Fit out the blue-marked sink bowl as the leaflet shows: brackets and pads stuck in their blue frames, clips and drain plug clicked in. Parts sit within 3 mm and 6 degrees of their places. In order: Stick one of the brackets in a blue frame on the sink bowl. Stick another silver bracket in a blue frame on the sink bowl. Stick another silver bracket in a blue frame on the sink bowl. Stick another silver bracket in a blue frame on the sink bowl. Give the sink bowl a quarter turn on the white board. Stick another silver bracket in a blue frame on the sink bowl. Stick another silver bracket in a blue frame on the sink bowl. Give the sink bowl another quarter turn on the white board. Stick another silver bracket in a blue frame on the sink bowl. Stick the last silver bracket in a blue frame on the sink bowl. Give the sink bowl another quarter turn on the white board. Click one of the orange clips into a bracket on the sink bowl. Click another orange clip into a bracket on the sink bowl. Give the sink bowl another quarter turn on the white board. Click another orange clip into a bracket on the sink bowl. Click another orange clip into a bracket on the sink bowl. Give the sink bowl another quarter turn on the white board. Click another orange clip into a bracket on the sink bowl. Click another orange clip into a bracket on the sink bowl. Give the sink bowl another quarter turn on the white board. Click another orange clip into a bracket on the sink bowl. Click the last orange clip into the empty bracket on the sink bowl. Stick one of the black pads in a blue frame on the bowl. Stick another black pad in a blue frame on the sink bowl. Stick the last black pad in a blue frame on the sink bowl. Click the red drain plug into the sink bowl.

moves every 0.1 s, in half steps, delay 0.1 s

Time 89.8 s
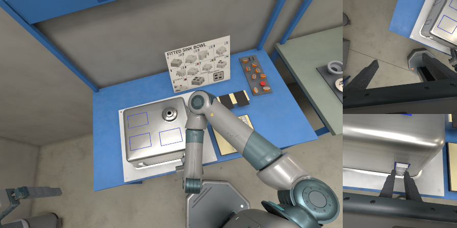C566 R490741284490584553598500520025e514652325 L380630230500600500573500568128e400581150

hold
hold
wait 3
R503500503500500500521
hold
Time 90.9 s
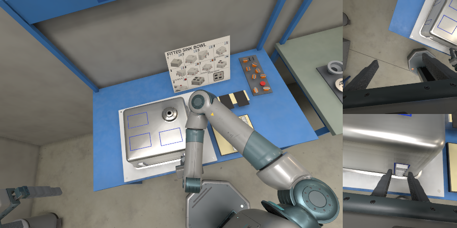C566 R490741284490584553598500520046e514652325 L380630230500600500573500568128e400581150

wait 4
L500500494500498500500
L497504484502494501500
L489510471502488501500
L483516458504482501500e500510460
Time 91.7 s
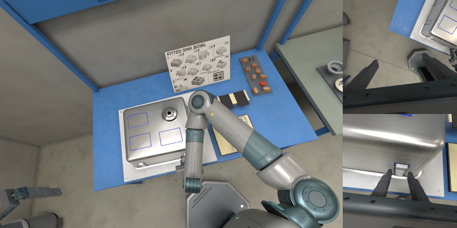C566 R490741284490584553598500520046e514652325 L379631229500600500572500569128e400581147

L478524443504478499500e501514445
L478532432506472500500e502518430
L477542423507468498500e502528420
L480554416510464497500e501538409
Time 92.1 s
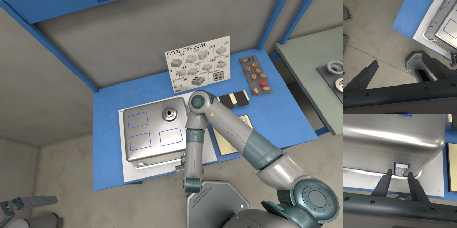C566 R490741284490584553598500520046e514652325 L375635220500600503562498578128e401584136

L483566411511462493500e503548403
R502498501 L492578412512460491500e505560398
L501590415513458488500e508568396
L514602422514458484500e507582398
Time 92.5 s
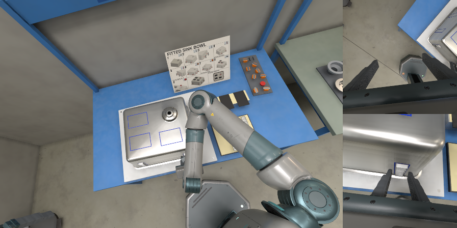C566 R490741284490584553598500520046e514652325 L372647206502600510544490589128e402593118

L528610434516460480500e508594401
L544616448516462478500e511604406
L559620466518464475500e512612415
L574618484518468473500e512618426
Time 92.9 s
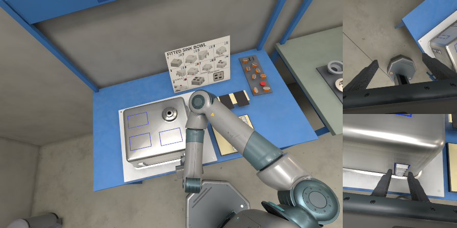C566 R490741284490584553598500520046e514652325 L376665195509598520521478595128e403610102

L587614502520470469500e512624438
L598606517520474469500e511626451
L609596533521480467500e509626465
Re500498500 L616584544521484467500e508624479
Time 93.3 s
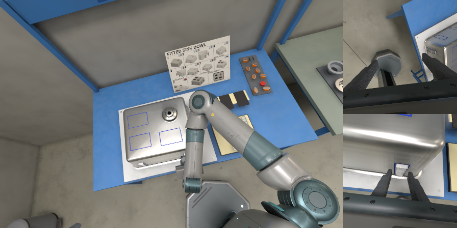C566 R490741284490584553598500520046e514652325 L389684195520592533500466594128e405631093

L619570552521488467500e508620490
L618554556520490469500e507610498
L616540555517492470500e506602506
L609530552516496474500e504592512
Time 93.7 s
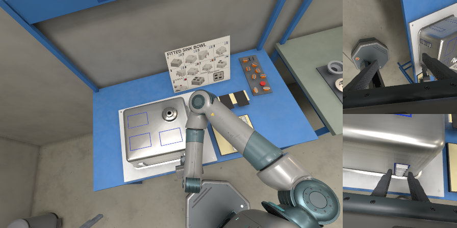C566 R490741284490584553598500520046e514652325 L410696205535581546485456589128e407650092

L598518546513498475500e503582516
L583510541512500479500e501566515
L569504532510500484500e502558518
L553502524509500488500e503546514
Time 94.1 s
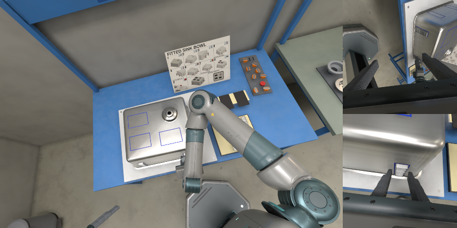C566 R490741284490584553598500520046e514652325 L423699212543574551479453586128e407661094

L535500515e502528507
Le500516506
hold
hold
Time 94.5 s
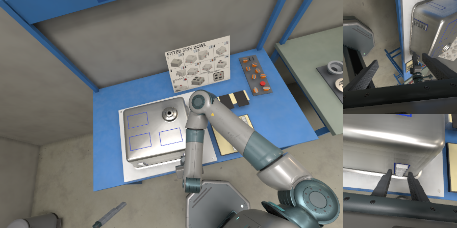C566 R490741284490584553598500520046e514652325 L428700214546571554477451584128e407665095

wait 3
L505496498
L507496498
hold
hold
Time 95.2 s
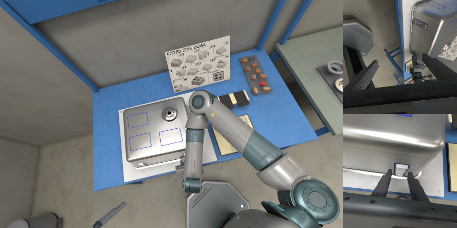C566 R490741284490584553598500520046e514652325 L428699214546571554477451584128e407664095

hold
R503498497 L502498501500500500460
R506488489494500498500 L504498508500500500460
R511478483488498493500 L506500519502500501460
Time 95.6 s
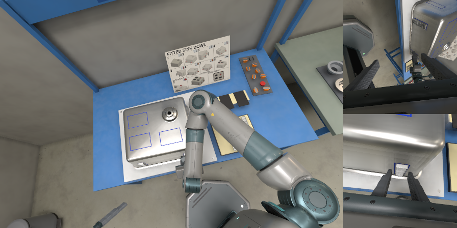C566 R491741284490585552598500520046e514652325 L428699214546571554477451584088e407665095

R518466479478498490500 L510506542506500506460
R527456478468496484500 L512510566512502515460
R540448478456496480500 L514512595518504526460
R554442481448496475500 L515512616524506534460
